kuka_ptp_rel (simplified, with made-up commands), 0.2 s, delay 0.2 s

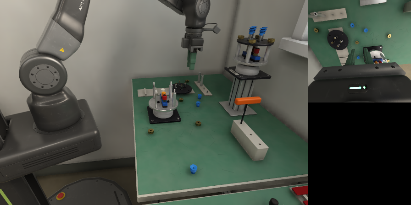R joints -4 40 76 0 64 26, 602 -30 1007, -1 0 -100, -37 -93 1, 26. Torso joints 490. Base. Camera 119 -612 1259, 40 76 -51, 88 -47 -1

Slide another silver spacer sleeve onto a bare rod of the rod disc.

PTP_REL {A1 -1.79, A2 6.54, A3 -8.73, A4 0.00, A5 2.18, A6 1.79}
